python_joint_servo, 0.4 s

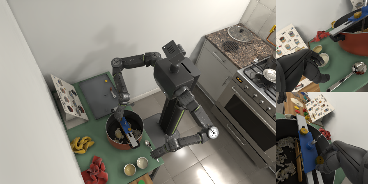R joints 78 29 -96 108 48 -56 52, 492 14 176, 0 0 -100, 78 63 0, 12, tips 10 21 105, 14 55 106, 6 37 59, -8 33 54, -18 33 49. L joints -35 50 24 125 58 -55 16, 371 357 123, 0 -24 -97, -100 0 0, 35, tips 13 -15 105, 18 -63 105, 3 -63 105, -10 -64 102, -24 -66 92. Torso joints 819. Base. Camera 820 720 1620, -33 -49 -81, -88 48 6
right.servo_j([1.365, 0.513, -1.671, 1.889, 0.831, -0.986, 0.909])
right.gripper.move(0.012)
right.move_thumb(0.010, 0.021, 0.105)
right.move_index(0.014, 0.055, 0.106)
right.move_middle(0.006, 0.037, 0.059)
right.move_ring(-0.008, 0.033, 0.054)
right.move_little(-0.018, 0.033, 0.049)
left.servo_j([-0.614, 0.869, 0.413, 2.175, 1.004, -0.963, 0.282])
left.gripper.move(0.035)
left.move_thumb(0.013, -0.015, 0.105)
left.move_index(0.018, -0.063, 0.105)
left.move_middle(0.003, -0.063, 0.105)
left.move_ring(-0.010, -0.064, 0.102)
left.move_little(-0.024, -0.066, 0.092)
torso.move(0.819)
base.move(0.000, 0.000, 0.000)

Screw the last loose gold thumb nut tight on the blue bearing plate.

right.servo_j([1.365, 0.512, -1.671, 1.889, 0.832, -0.987, 0.910])
right.gripper.move(0.020)
right.move_thumb(0.013, 0.016, 0.105)
right.move_index(0.012, 0.060, 0.106)
right.move_middle(0.006, 0.037, 0.058)
right.move_ring(-0.008, 0.033, 0.053)
left.gripper.move(0.036)
left.move_thumb(0.013, -0.015, 0.104)
left.move_index(0.018, -0.062, 0.105)
left.move_ring(-0.010, -0.063, 0.102)
